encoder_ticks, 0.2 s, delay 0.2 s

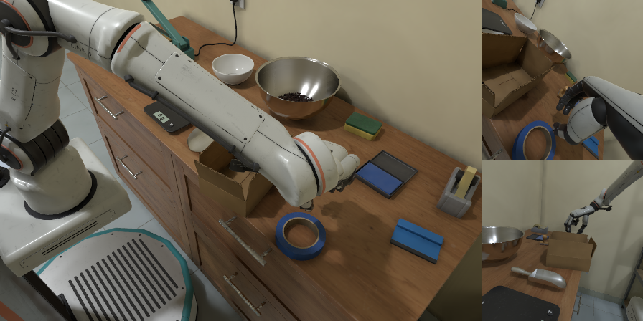R joints 65 27 91 29 76 -134, 460 -460 104, 15 -4 -99, 91 39 13, 29, tips 22 42 176, 33 92 177, 9 93 177, -14 57 93, -31 55 84. Torso joints 417. Camera 35 -706 681, 47 53 -71, 75 -67 0
2783,2353,3084,2372,2917,523,29,22,42,176,33,92,177,9,93,177,-14,57,93,-31,55,84,417

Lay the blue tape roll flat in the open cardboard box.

2782,2354,3093,2380,2901,520,36,21,38,177,33,95,178,9,95,178,-14,57,94,-30,55,85,417
